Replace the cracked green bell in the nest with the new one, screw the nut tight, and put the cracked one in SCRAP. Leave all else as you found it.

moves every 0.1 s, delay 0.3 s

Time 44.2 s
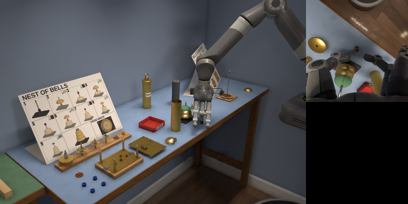C523 R559660594500600500489500401047t500465660i530624657m500535665r470625657e636528596

R465475523500471499500t500497503
R470489520500476499500t500499500
R481498513500484500500t500501499
R491500506500492501500
Rt500501499
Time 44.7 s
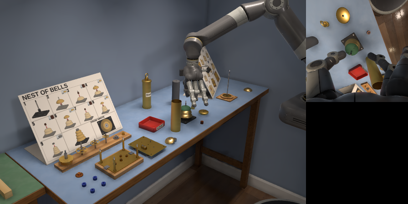C523 R543642605501600500535500407063t500455670i530625657m500541671r470625657e634532601

hold
Rt500499500
R500501501
R500509501
R500518500
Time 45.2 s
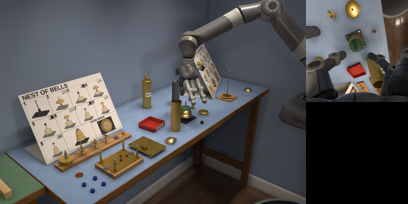C523 R542642606500600500539500408061t500457668i530625657m500541671r470625657e632534602

R500530500
R500537501
R500531501
R500519500
R501509499
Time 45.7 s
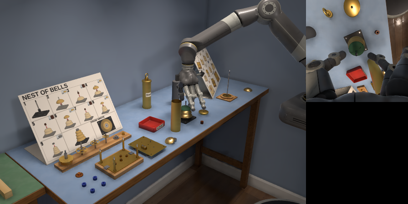C523 R542656606500600500539500408062t500456668i530625657m500541671r470625657e628538604

R500503499
R500501500
R500500500
hold
Rt500502498m500496494
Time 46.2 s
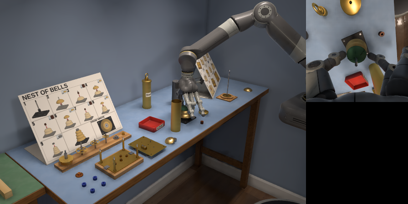C523 R541660606500600500539500408062t500456668i530625657m500541671r470625657e627541605

Rt500510491m500488490
Rt500512490m500489491
Rt500507495m500502500
Rt500498504i500498502m500501502r500498502
Rt500497506i500493506m500496501r500493506
Ri500493506m500494499
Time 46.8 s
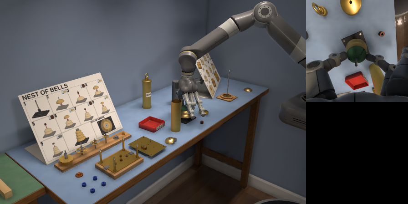C523 R541660606500600500539500408047t500464661i530625657m500534663r470625657e627541605

Rt500502500i500492506m500493495r500493506
Rt500504497i500492506m500495495r500492506
Ri500492506r500492506
Rt500505495i500492505m500494497r500492506
Rt500506493i500492505r500492505
